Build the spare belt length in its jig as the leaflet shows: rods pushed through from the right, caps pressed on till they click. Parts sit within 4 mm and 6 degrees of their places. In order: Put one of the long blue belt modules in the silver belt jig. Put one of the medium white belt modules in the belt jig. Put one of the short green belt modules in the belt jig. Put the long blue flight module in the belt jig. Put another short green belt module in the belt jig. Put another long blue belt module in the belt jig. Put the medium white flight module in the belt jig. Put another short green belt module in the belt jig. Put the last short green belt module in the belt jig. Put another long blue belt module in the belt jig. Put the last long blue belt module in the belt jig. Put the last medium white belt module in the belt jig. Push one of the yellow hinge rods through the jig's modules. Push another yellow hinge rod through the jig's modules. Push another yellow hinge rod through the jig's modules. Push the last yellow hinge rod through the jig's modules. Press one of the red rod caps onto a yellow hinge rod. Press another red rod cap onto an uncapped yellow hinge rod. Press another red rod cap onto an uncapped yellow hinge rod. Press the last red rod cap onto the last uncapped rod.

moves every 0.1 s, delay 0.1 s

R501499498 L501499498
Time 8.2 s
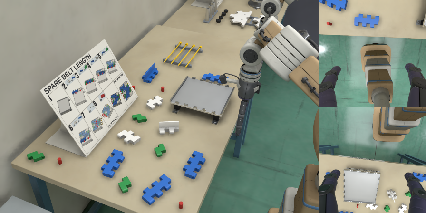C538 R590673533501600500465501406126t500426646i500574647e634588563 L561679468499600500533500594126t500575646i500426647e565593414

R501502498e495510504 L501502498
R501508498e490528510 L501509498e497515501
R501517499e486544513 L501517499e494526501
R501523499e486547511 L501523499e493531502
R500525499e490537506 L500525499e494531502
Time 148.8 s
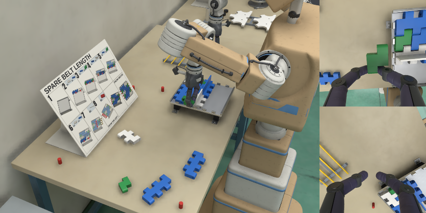C538 R558706625497600500545501411019t500481646i500516646e605617649 L529712530499600500544501590010t500513644i500487644e510620484

R495500536501483499500t500499500
R496502536502483499500
R496501536502483499500
R496500536501484499500
R497498529501487499500
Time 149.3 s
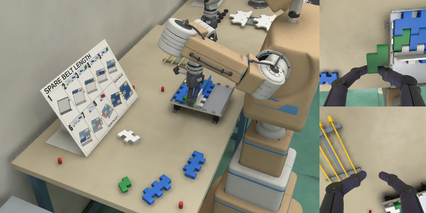C538 R555707645499600500569501428024t500479646i500520646e607618652 L529712530499600501544500590010t500513644i500487644e510620485

R499498520501491499500
R500498510501495500500
R501498502501498500500
hold
hold
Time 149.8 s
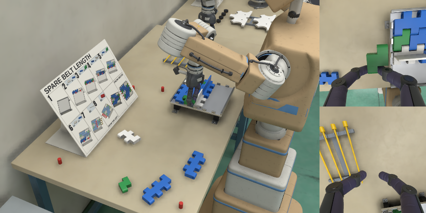C538 R554707652500600501577500437024t500479646i500520646e607619652 L529712530499600501544500590010t500513644i500487644e510620485

hold
hold
R500499497 L500499498
R500499496 L500500497
hold
hold
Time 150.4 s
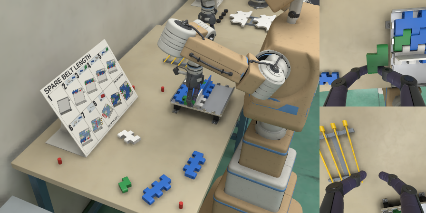C538 R554707652500600501577500436024t500479646i500520646e606619651 L529712530499600501544500590010t500513644i500487644e510620484

hold
B497499500
B488494500
L502498499 B475488500
B466484501
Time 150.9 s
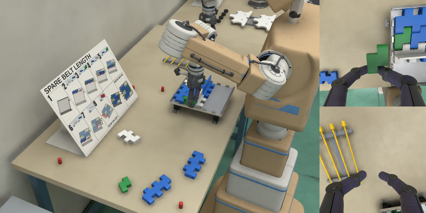C538 R557707651501600501577500436024t500479646i500520646e608619651 L531712530499600501544500590010t500513644i500487644e512620484

B466484501
B475488500
hold
hold
hold
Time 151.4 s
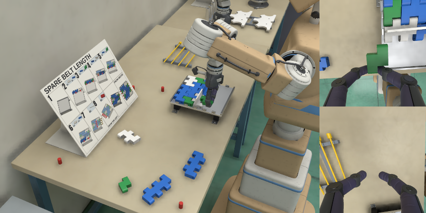C538 R571707651500600501577500436024t500479646i500520646e622619650 L546712529499600501544500590010t500513644i500487644e526620483

hold
hold
hold
hold
hold
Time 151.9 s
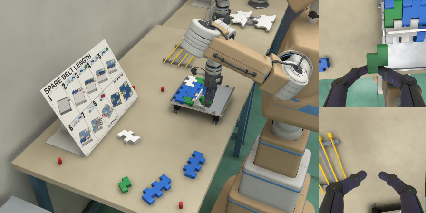C538 R571707651500600501577500436024t500479646i500520646e623619651 L546712529499600501544500590010t500513644i500487644e526620483

hold
hold
L504500507
L506502515
L509507524
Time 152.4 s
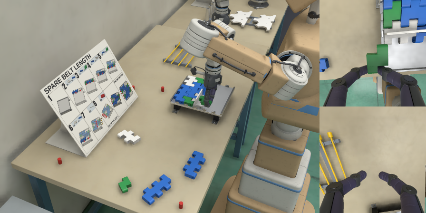C538 R570707651500600501577500436024t500479646i500520646e622619651 L546712530499600501544500590010t500513644i500487644e526620485

L510511526
L509515519
L505515508
L501512501
L500508499
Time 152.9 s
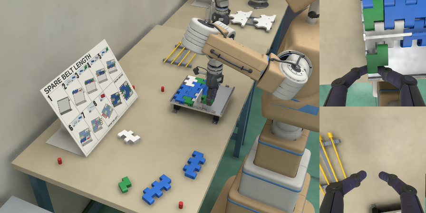C538 R570707651500600501577500437024t500479646i500520646e622619651 L549718540499600500544500590010t500513644i500487644e528625497

L500504499
hold
hold
hold
L500499498
L500501498
